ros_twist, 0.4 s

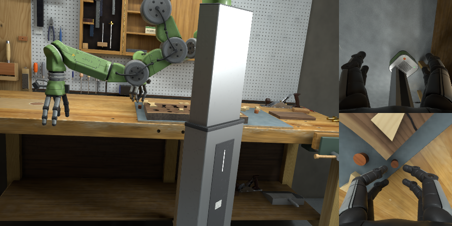R 638 -258 938, -1 0 -100, -14 99 0, 32, tips 18 -24 147, 18 24 147, -18 24 147, -18 -24 146. L 310 479 983, 0 0 -100, 65 -76 0, 126, tips 18 74 147, 18 -74 147, -18 -74 147, -18 74 147. Base. Camera -845 1131 1315, 64 -74 -22, -74 -67 8

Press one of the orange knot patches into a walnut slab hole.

right_twist: {linear: {x: 0.000, y: 0.000, z: -0.072}, angular: {x: 0.00, y: 0.00, z: 0.00}}
right_gripper: {position: 0.033}
right_thumb: {thumb_x: 0.000, thumb_y: 0.000, thumb_z: 0.000}
right_index: {index_x: 0.000, index_y: 0.000, index_z: 0.000}
right_middle: {middle_x: 0.000, middle_y: 0.000, middle_z: 0.000}
right_ring: {ring_x: 0.000, ring_y: 0.000, ring_z: 0.000}
left_twist: {linear: {x: 0.000, y: 0.000, z: 0.000}, angular: {x: 0.00, y: 0.00, z: 0.00}}
left_gripper: {position: 0.126}
left_thumb: {thumb_x: 0.000, thumb_y: 0.000, thumb_z: 0.000}
left_index: {index_x: 0.000, index_y: 0.000, index_z: 0.000}
left_middle: {middle_x: 0.000, middle_y: 0.000, middle_z: 0.000}
left_ring: {ring_x: 0.000, ring_y: 0.000, ring_z: 0.000}
cmd_vel: {linear: {x: 0.000, y: 0.000}, angular: {z: 0.000}}
